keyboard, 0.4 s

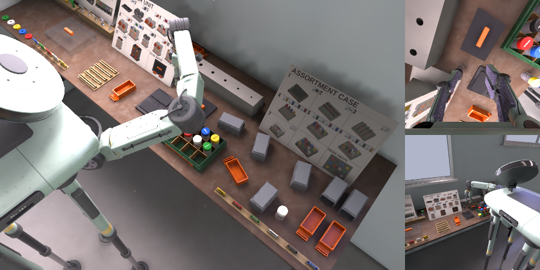R -81 1003 962, -1 100 -1, -26 -1 -97, 56. Base. Camera 1143, 0 83 56, 100 0 0

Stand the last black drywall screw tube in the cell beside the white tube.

> a18 f27 w46 e3
